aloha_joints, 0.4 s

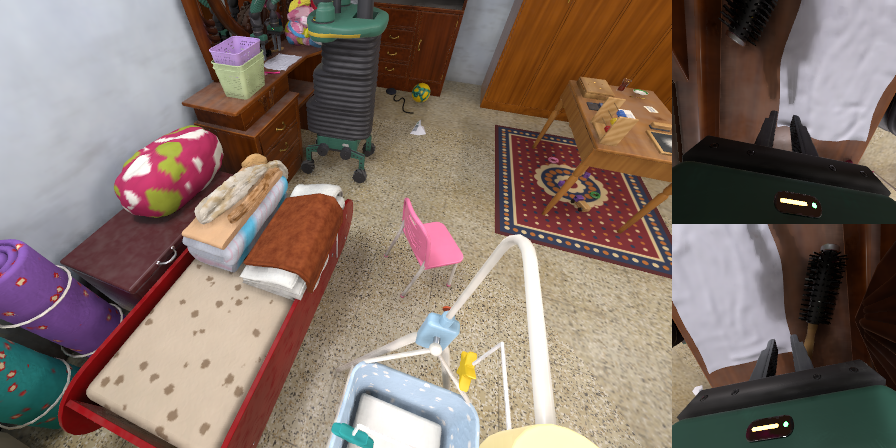R joints 11 66 19 84 -30 35 -62, 552 -184 828, 0 1 -100, 99 -11 -1, 24. L joints -10 72 15 66 -20 44 -68, 576 32 828, -1 0 -100, -99 12 1, 24. Torso joints 730. Base. Camera -514 2032 1579, 17 -63 -76, -96 -26 1
[-0.167, 1.265, 0.254, 1.151, -0.343, 0.777, -1.192, 0.22, 0.197, 1.149, 0.324, 1.463, -0.516, 0.616, -1.085, 0.22, 0.730, 0.000, 0.000, 0.000]

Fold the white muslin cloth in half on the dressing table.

[-0.187, 1.378, 0.242, 1.041, -0.352, 0.761, -1.195, 0.22, 0.171, 1.248, 0.299, 1.384, -0.527, 0.583, -1.073, 0.22, 0.731, 0.000, 0.000, 0.000]
